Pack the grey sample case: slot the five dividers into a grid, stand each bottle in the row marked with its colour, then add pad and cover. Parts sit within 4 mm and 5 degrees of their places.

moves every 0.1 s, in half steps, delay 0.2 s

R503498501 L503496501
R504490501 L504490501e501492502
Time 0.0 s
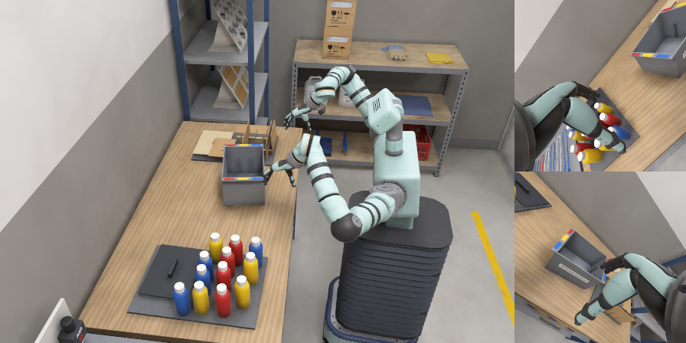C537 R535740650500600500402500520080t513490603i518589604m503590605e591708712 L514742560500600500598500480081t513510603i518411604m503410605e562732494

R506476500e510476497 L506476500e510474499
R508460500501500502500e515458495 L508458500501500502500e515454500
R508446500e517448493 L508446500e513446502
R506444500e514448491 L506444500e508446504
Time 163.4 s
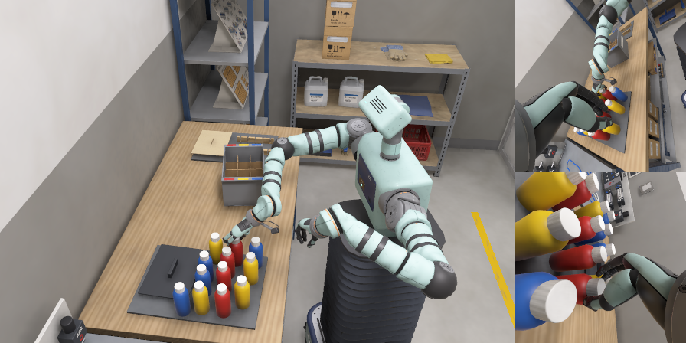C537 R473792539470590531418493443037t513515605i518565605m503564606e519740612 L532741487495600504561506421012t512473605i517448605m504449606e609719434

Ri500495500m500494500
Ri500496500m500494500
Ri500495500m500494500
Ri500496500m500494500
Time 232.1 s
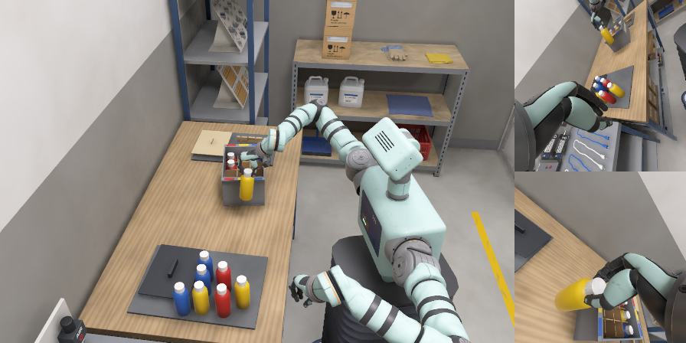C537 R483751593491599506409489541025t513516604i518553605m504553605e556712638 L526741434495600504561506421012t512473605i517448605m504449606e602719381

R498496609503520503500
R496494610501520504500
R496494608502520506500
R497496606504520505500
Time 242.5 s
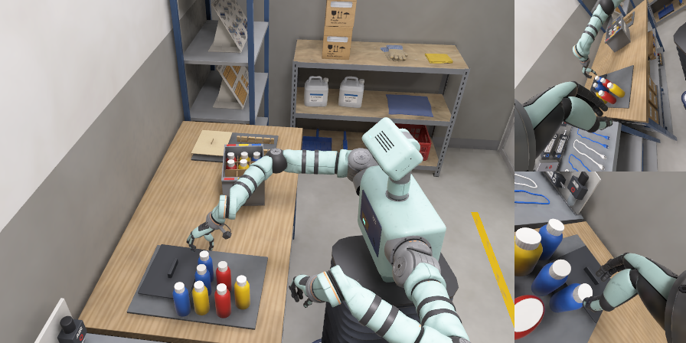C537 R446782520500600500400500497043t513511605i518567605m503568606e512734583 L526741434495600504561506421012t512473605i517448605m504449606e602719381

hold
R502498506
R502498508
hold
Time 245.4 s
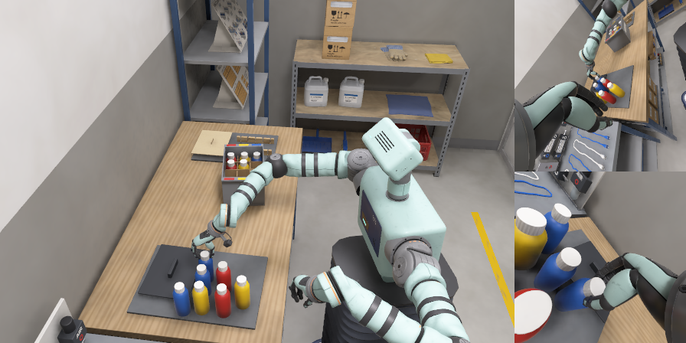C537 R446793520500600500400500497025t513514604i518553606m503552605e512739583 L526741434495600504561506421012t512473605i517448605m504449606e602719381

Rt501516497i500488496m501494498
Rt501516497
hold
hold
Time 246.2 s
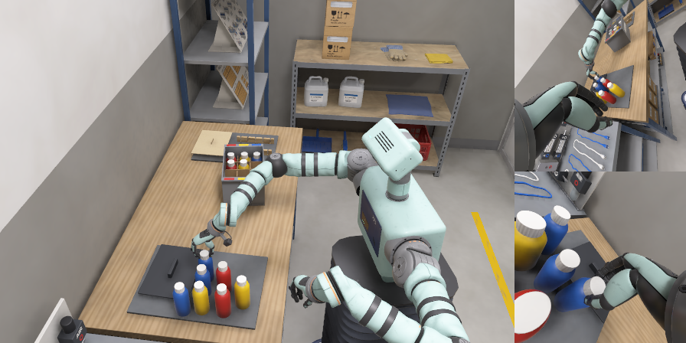C537 R446789520500600500400500497024t512515604i519553606m504551606e512737583 L525741434495600504561506421012t512473605i517448605m504449606e602719381

R503398503
R504390505e502440499
R508392519499504498500
R511398536499506498500
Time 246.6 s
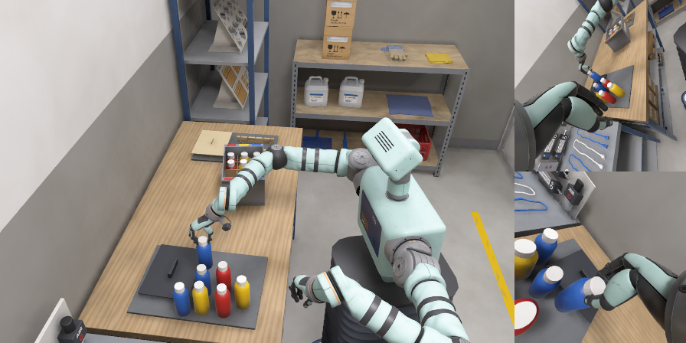C537 R446766521500600499400500498024t512515604i517553606m503551605e512726584 L525741434495600504561506421012t512473605i517448605m504449606e602719381

R518420564499510498500
R523446589499514496500
R528470604499518496500
R530488610498518494500
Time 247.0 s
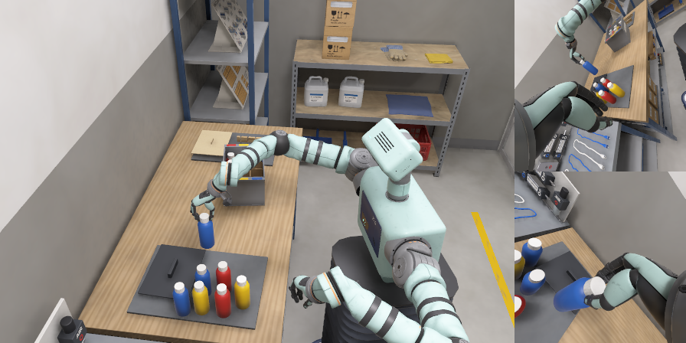C537 R450751536501600498400501506024t512515604i517553606m503551605e515717594 L525741434495600504561506421012t512473605i517448605m504449606e602719381

R530496610498518494500
R529496608498520494500
R531498608500520494500
R532498610500518494500
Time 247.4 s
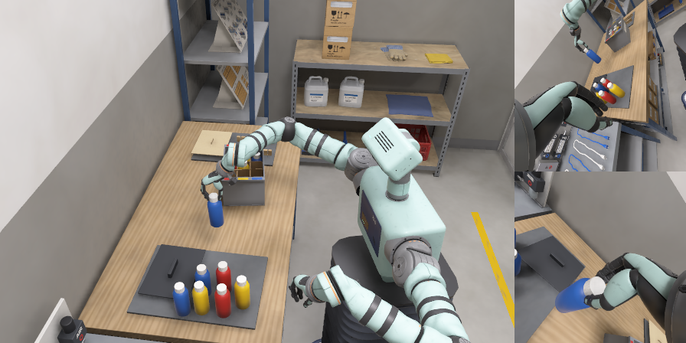C537 R457750559504600496402504520024t512515604i517553606m503551605e524715612 L525741434495600504561506421012t512473605i517448605m504449606e602719381

R530498610498518494500
R530498610498518494500
R530498610501518496500
R529496608501518496500
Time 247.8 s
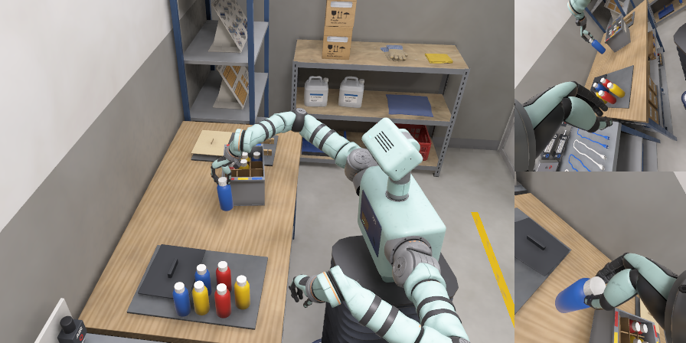C537 R462751579506600495405508531024t512515604i517553606m503551605e536714626 L526741434495600504561506421012t512473605i517448605m504449606e602719381

R529496608498520494500
R530496606498520494500
R530496606499518496500
R530496606499518496500
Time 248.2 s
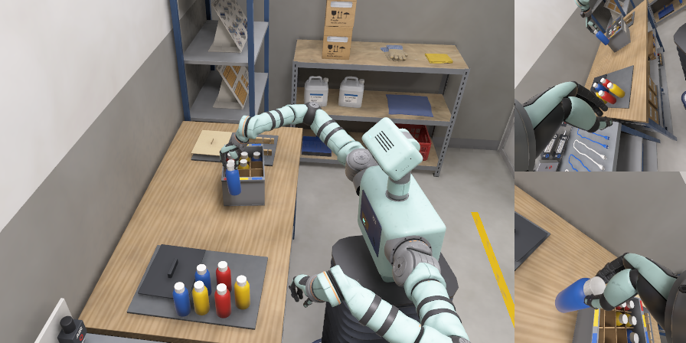C537 R469751603509599493411511544024t512515604i517553606m503551605e549713635 L526741434495600504561506421012t512473605i517448605m504449606e602719381

R530496606499518496500
R530496606501518496500
R530494604501518496500
R530494604499518496500
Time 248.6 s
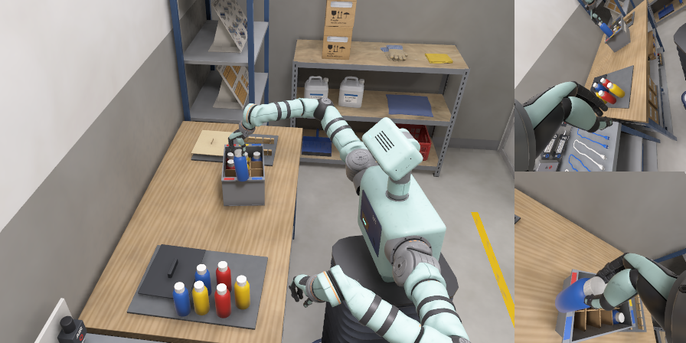C537 R476751629511599490419514557024t512515604i517553606m503551605e561711640 L526741435495600504561506421012t512473605i517448605m504449606e602719381

R530496604499518496500
R530496604499518496500
R532496605501518496500
R530496597501516496500i500487495m500495498
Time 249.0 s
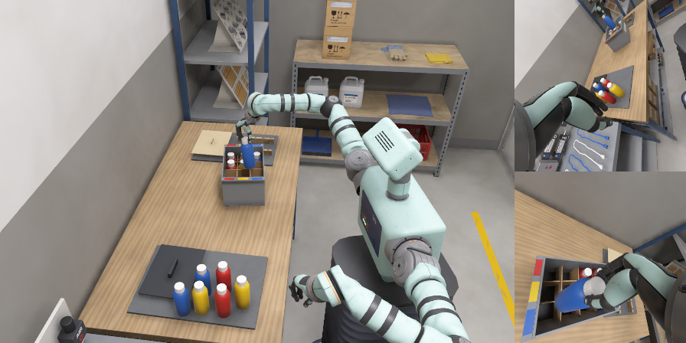C537 R481751649512598487427517566024t512515604i517553606m503551605e568710642 L526741435495600504561506421012t512473605i517448605m504449606e602719381

R524496576499514498500
R515494550499510498500
R510494524
hold
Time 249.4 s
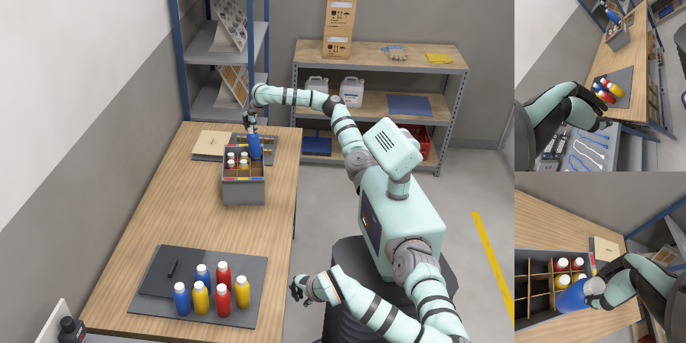C537 R486751667513598485435520573024t512515604i518553606m503551605e569711642 L526741435495600503561506421012t512473605i517448605m504449606e602719381

hold
hold
hold
hold
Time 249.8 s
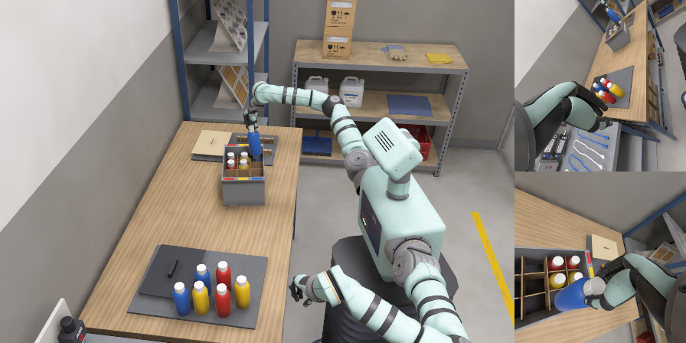C537 R486751668513598485435520573024t512515604i518553606m503551605e569711643 L526741435495600503561506421012t512473605i517448605m504449606e602719381

R503494497
R503494495
hold
hold
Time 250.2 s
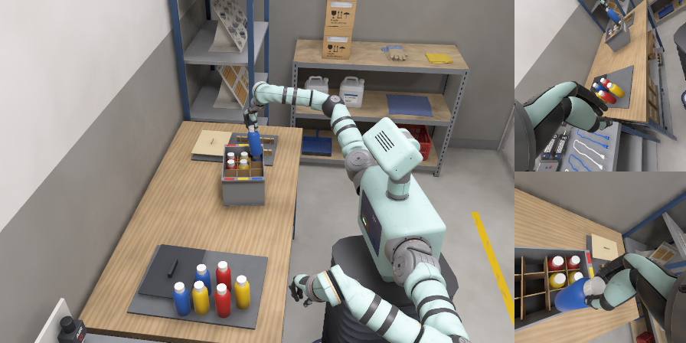C537 R486751667513598485435520573024t512515604i518553606m503551605e569711643 L526741435495600503561506421012t512473605i517448605m504449606e602719381

hold
R499506498
R497518497
R497528497
R501534497
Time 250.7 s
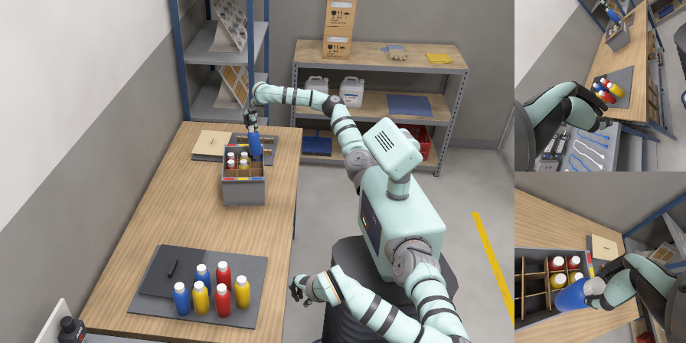C537 R486753667513598485435520573024t512515604i518553606m503551605e569711643 L526741435495600503561506421012t512473605i517448605m504449606e602719381

R510534497
R515530500
R515526500
R512522498
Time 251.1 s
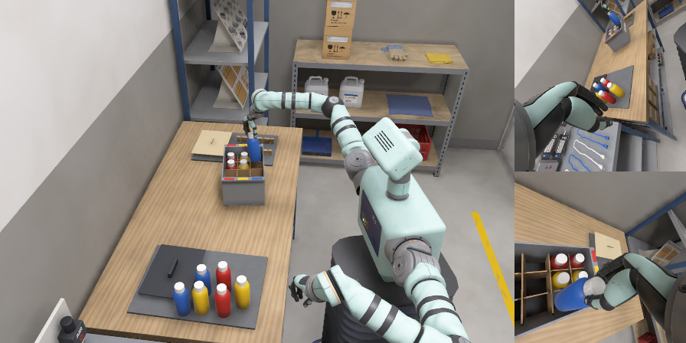C537 R486761667513598485435520573024t512515604i518553606m503551605e570711643 L525741435495600503561506421012t512473605i517448605m504449606e602719381

R508516500
R504510501
R502502508
R502498512
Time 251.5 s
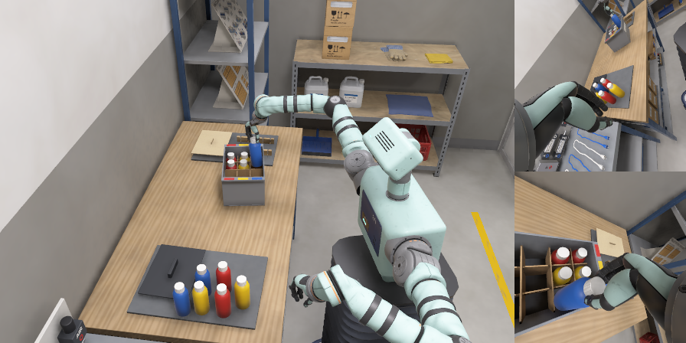C537 R488766667513598485435520573024t512515604i518553606m503551605e571712643 L526741435495600503561506421012t512473605i517448605m504449606e602719381

R503502510
R503508503503500501500
R507518489508500506500
R512528477512500513500
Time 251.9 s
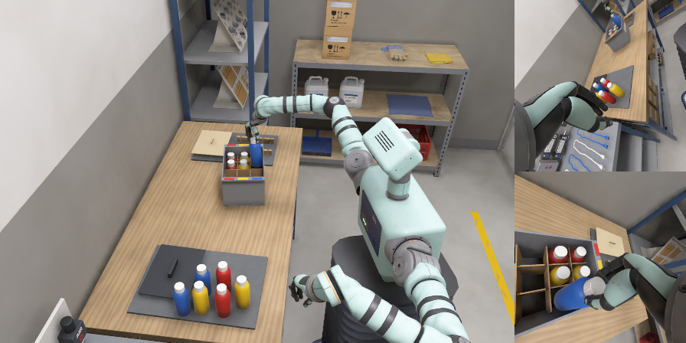C537 R488768669513598486435519573024t512515604i518553606m503551605e571712643 L526741435495600503561506421012t512473605i517448605m504449606e602719381

R515538474515500516500
R516546476515500514500
R511554482509500510500
R507556489504500505500
